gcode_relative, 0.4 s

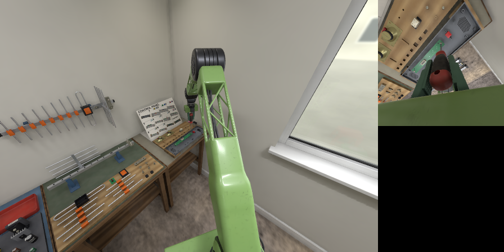R 944 -117 175, 1 -1 -100, 4 -100 1, 32. Base. Camera 25 170 760, 79 -23 -56, -28 -96 0

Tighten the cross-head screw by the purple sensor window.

G91 G1 X0.7 Y-1.1 Z0.4 A0.2 B0.4 C35.0 S0.2
